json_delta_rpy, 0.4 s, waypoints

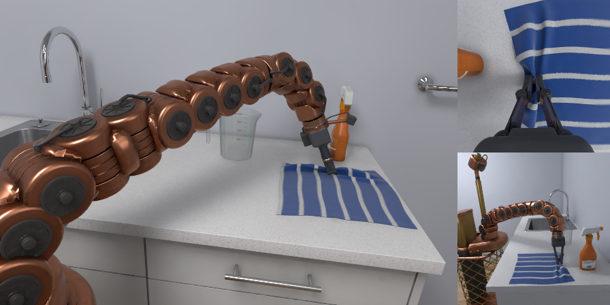R 631 -540 929, 1 -43 -90, -100 -1 0, 7. Camera -277 -361 1313, 92 12 -37, 14 -99 4

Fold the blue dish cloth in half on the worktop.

{"arm": {"position": {"x": -0.8, "y": -1.0, "z": 0.3}, "rotation": {"roll": 0.4, "pitch": 0.2, "yaw": -0.1}}}
